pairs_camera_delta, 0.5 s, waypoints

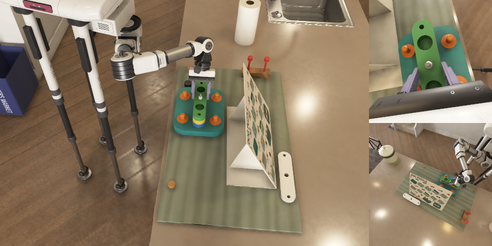R 71 -117 1582, -5 94 32, -100 -7 5, 54. Base. Camera 1226, 1 -65 -76

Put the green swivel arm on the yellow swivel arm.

position x=+0 y=+1 z=+1 rotation rx=-0.1 ry=+0.0 rz=+0.0 grip=-10
